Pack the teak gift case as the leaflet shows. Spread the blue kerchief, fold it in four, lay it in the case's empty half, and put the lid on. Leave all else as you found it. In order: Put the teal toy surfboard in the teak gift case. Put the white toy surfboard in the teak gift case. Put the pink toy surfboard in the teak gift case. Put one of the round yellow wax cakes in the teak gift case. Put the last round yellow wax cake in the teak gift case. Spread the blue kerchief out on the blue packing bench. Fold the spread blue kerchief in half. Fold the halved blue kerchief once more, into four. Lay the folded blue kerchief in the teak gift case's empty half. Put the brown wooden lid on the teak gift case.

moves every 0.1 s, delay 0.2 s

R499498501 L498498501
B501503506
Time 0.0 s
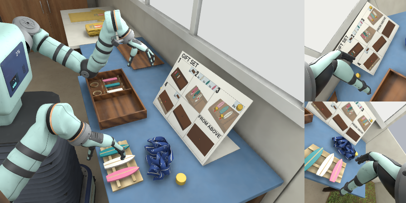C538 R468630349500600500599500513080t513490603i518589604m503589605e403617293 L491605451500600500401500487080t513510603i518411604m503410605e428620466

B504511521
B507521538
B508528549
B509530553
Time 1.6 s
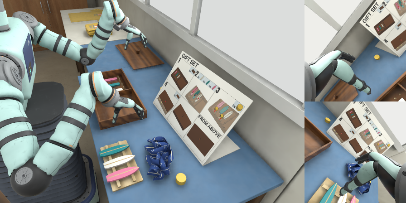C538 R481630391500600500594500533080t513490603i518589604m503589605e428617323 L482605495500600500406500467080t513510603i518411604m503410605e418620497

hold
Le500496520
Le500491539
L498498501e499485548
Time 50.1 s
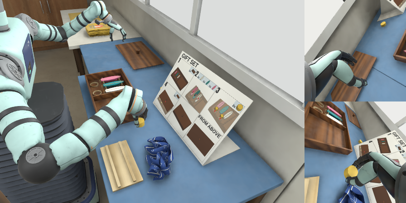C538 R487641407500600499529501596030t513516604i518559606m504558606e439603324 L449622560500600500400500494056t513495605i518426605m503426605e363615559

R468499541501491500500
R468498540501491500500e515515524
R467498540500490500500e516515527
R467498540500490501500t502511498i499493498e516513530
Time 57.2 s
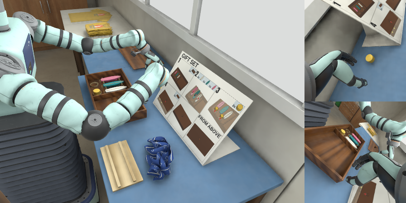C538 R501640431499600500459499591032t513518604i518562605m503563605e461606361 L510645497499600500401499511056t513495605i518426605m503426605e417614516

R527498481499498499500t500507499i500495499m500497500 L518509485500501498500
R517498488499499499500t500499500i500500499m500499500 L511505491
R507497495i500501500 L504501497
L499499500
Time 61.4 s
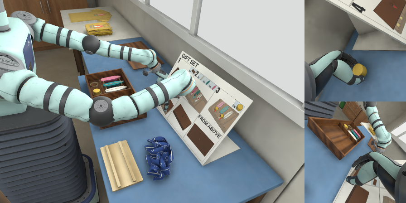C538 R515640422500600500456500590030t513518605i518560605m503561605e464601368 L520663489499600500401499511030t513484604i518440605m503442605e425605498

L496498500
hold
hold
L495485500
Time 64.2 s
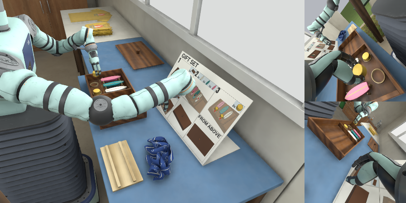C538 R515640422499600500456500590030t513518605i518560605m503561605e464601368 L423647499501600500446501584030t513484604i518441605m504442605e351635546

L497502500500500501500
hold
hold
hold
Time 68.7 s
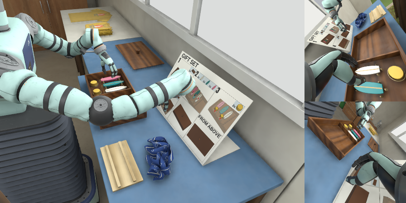C538 R515640422500600500456500590030t513518605i518560605m503561605e464601368 L452640485499600500411499545040t513487605i517434605m504434606e384633538

L534498483500482499500t500498500i500502500m500502500
L535499483500482499500t500496500i500503500
L535498483500482499500t500498500i500502500m500503500
L534498484501482499500t500499500i500501500m500501500
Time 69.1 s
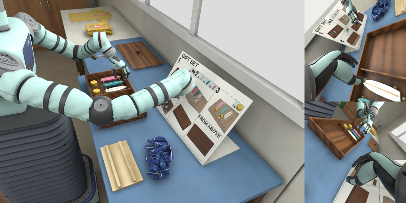C538 R515640422500600500456500590030t513518605i518560605m503561605e464601368 L466640479499600500403499522038t513486605i518435605m504435606e398631526

L534499483501482499500t500494499i500504499m500503499
L534499483500481498500t500499500i500501500m500501500
L533498483500482498500t500495499i500503499m500502499e525481472
L532498484500483499500t500501500i500501500m500501500e527471479
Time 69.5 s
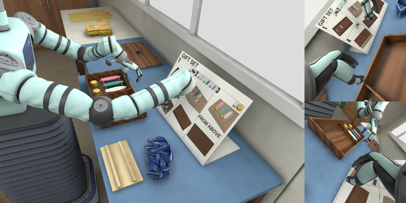C538 R515640422500600500456500590030t513518605i518560605m503561605e464601368 L483640472499600500400499495031t513482604i518438605m504438605e410626513

L530498486500484499500t500497500e525467481
L523498490500487499500t500494499i500503500m500502500e518475481
L515499494500491499500t500501500i500500501m500500501
L507499497
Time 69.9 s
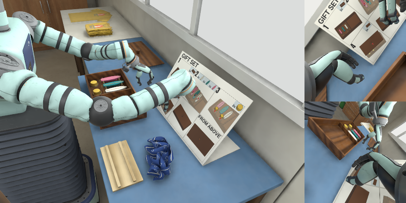C538 R515640422500600500456500590030t513518605i518560605m503561605e464601368 L498639464499600500405499468026t513479604i518440605m504440605e420614504

L501498499500499499500m500499500
hold
hold
hold
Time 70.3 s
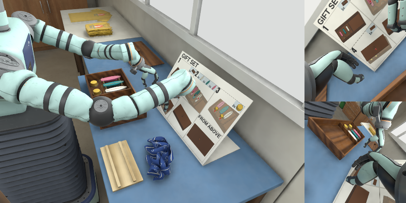C538 R515640422500600500456500590030t513518605i518560605m503561605e464601368 L500640464500600500407500464030t513482604i518439606m504439605e421613501

hold
L498499501
hold
hold
L498498501
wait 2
Re500505507
Re498512512
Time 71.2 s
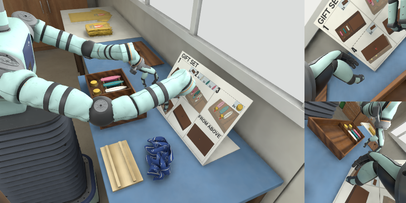C538 R515640422500600500456500590030t513518605i518560605m503561605e464601368 L500640464500600500407500464030t513482604i518439606m504439605e421613502

Re497515515
Re497514517
Re497513519
Re497512520
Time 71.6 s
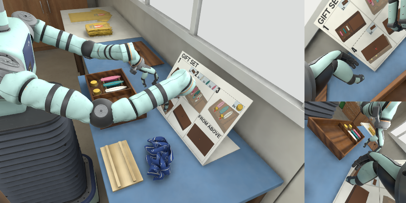C538 R515640422499600500456500590030t513518605i518560605m503561605e463607373 L500640464500600500407500464030t513482604i518439606m504439605e421613502

Re497510521
Re498506517
hold
R498498500
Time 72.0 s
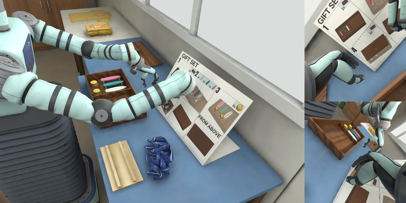C538 R515640422499600500456499590030t513518605i518560605m503561605e461612380 L500640464500600500407500464030t513482604i518439606m504439605e421613502

hold
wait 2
B500497493
B500490478
B500482462
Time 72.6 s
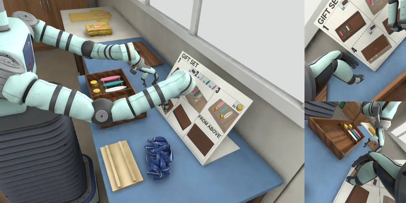C538 R515640421500600499457500590030t513518605i518560605m503561605e461612379 L501640463500600500406500465030t513482604i518439606m504439605e422613500

B500476449
B500472440
B500471437
B500473440
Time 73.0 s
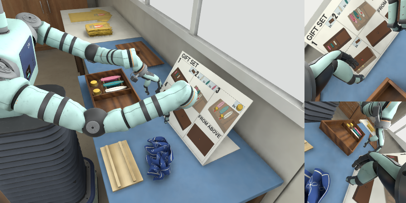C538 R515640387499600500471500596030t513518605i518560605m503561605e455612354 L507640431500600500402500479030t513482604i518439606m504439605e435613480

B500477449
B500483464
B500491481
hold
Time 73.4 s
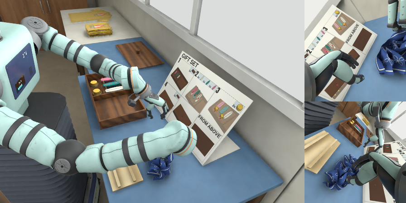C538 R510640353500600500486500599030t513518605i518560605m503561605e445612330 L508640397500600500400500494030t513482604i518439606m504439605e444613459

hold
hold
hold
hold
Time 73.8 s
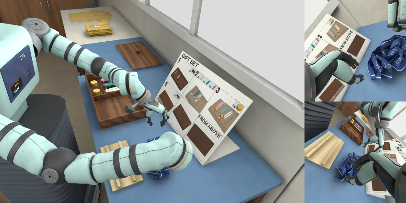C538 R509640352499600500487500599030t513518605i518560605m503561605e445612329 L508640397500600500400500495030t513482604i518439606m504439605e445613457

hold
hold
hold
hold
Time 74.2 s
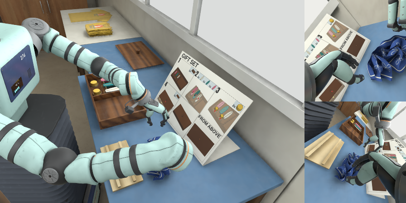C538 R509640351499600500487500599030t513518605i518560605m503561605e445612329 L508640396500600500400500495030t513482604i518439606m504439605e445613457

Lt500504501i499495501m500504498
Lt500513502i498488501m500517487
Lt500519501i496478500m501522473
Lt501521499i496479498m502519466
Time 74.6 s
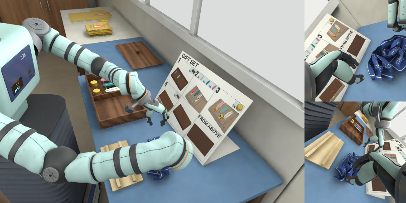C538 R509640352499600500487500599030t513518605i518560605m503561605e445612329 L508640396500600500400500495032t513484605i517437606m504442604e445613457

R498498501 Lm501507474
Lt500511498i498493498m500501485
Lm500500493
Li500497499m500501496
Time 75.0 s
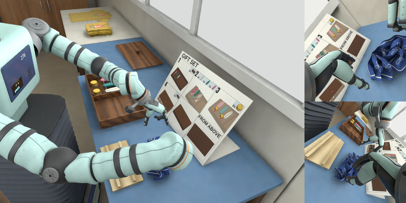C538 R509640352499600500487500599030t513518605i518560605m503561605e445612329 L508640396500600500400500495056t513507604i513414605m505463566e445613457

hold
Ri500501500
Rt500497500i499505501m500496498
Rt500488502i498512502m500485488
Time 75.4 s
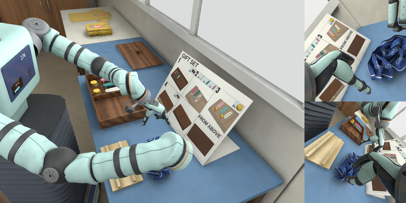C538 R509640351499600500487500599030t513518605i518561605m503561605e445612329 L508640396500600500400500495060t513510603i513411604m505464563e445613457

Rt500480501i496522500m501476471
Rt500479499i496521498m502481464
Rt500484497m501493474
Rt500490498i498508498m501500486
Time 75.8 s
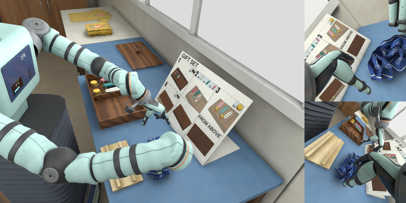C538 R509640351499600500487500599047t513500606i514581606m505537578e445612329 L508640396500600500400500495060t513510603i513411604m505464562e445613457

Rm500500494
Rt500497499
R498499501t500505501i500497501m500499498 L499499501t500494501i500503501
R497502501t500506501i500495501 L498503501i500505501
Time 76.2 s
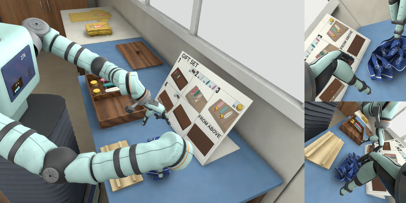C538 R509640351500600500487500599059t513490603i513588604m505537563e445612329 L508640396500600500400500495060t513510603i513411604m505464562e445613457

R497505500t500509501i500492501 L498507500t500492501i500507502
R497506500i500489500 L498508500500501500500t500494500i500507500
R497506500500501500500t500507500 L498508501t500492500i500509500
R497507501t500510500 L498508501t500489500i500511500
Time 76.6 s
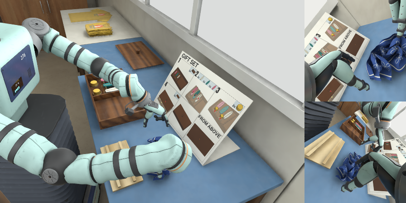C538 R509643351499600500487500599043t513500605i513575607m505536562e444613329 L508643396500600500400500496046t513501605i513420605m505464562e444614457

R496507501500501499500t500511500i500494499 L498508501t500488500i500512500
R496506500t500511500i500489500 L498508501500501500500t500488500i500512500
R497506500t500510500i500488500 L498510500t500489500i500512500
R498507500t500509500i500488500 L499515500t500492500i500505500
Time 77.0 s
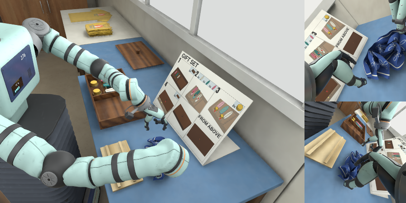C538 R508647351500600500488500599027t513512605i513566606m505536562e442616329 L508648396500600500400500497026t513487605i513434605m505464562e444616457

R498509500t500509500i500494500 L499519501t500499500i500504500
R498515501500498500500t500509500i500494500 L499520501t500498500
R498520502500497500500t500501499i500496499 L498519501i500505499
R498519502t501505498i501490498m500500499 L498517501t500493498i500509498m500500498
